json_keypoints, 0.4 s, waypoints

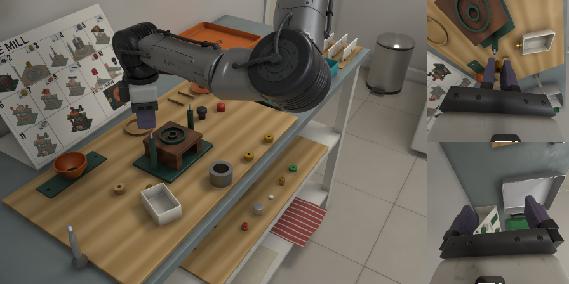R 584 -213 1226, 0 0 -100, 0 100 0, 94. L 269 3 1019, 0 -1 -100, 73 68 0, 15. Base. Camera 829 525 1526, -68 -42 -60, -53 85 0
{"right": {"points": [583.6, -213.3, 1345.6, 583.7, -270.3, 1225.6, 583.7, -156.3, 1225.6]}, "left": {"points": [268.7, 4.1, 1138.9, 282.1, 15.1, 1018.8, 256.4, -8.6, 1018.9]}, "base": [0.0, 0.0, 0.000]}

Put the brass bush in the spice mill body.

{"right": {"points": [583.2, -213.4, 1345.5, 583.3, -270.5, 1225.6, 583.3, -156.5, 1225.5]}, "left": {"points": [193.4, 6.0, 1108.3, 204.2, 15.4, 988.3, 182.8, -4.3, 988.3]}, "base": [-0.2, 0.0, 0.000]}
